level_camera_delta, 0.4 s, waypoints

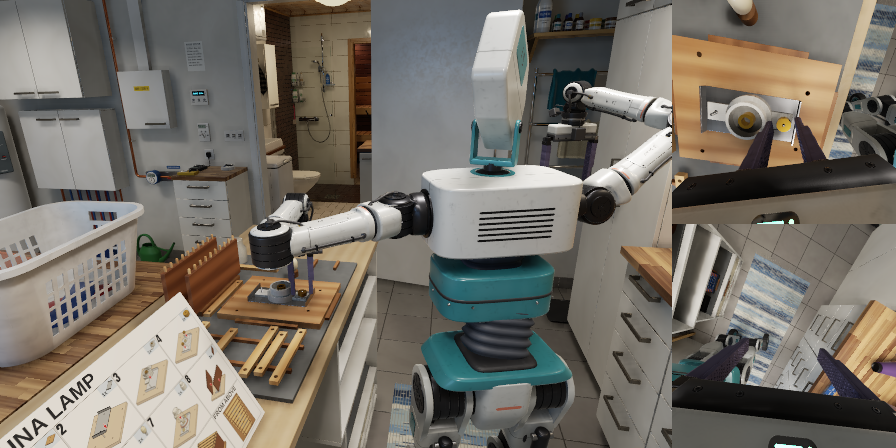R 709 328 1318, 0 100 0, 100 0 9, 128. L -118 585 1112, 0 100 0, 100 0 6, 40. Base. Camera 647, -1 33 94, 100 3 0

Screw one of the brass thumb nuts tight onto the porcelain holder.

R500501499 L500500501500496500491 B500500500
